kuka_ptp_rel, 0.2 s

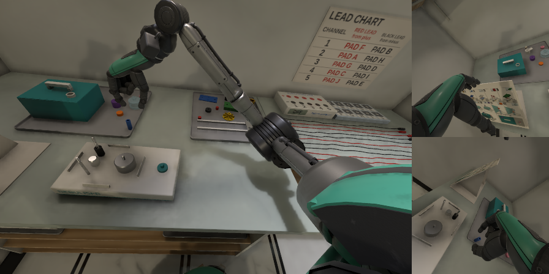R joints 73 28 -34 97 71 -91 -11, 564 -75 979, 2 4 -100, 51 86 4, 17, tips 15 24 125, 16 70 126, 6 43 77, -10 40 66, -21 39 60. L joints 124 50 -69 80 78 -97 28, 590 286 1179, -1 0 -100, -100 -1 1, 96, tips 15 12 123, 21 -106 124, 4 -106 125, -13 -107 122, -28 -104 102. Torso joints 171. Base. Head -31 33. Camera 172 -46 1217, 58 -43 -69, -50 -86 11

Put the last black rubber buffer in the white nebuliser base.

R: PTP_REL {A1 -2.53, A2 5.42, A3 3.01, A4 0.64, A5 -1.59, A6 0.87, A7 2.39}
R: GRIP(17.8)
R: SET_middle({middle_x 0.0, middle_y 0.1, middle_z -1.5})
L: PTP_REL {A1 0.02, A2 -0.08, A3 -0.02, A4 -0.01, A5 -0.03, A6 -0.02, A7 0.05}
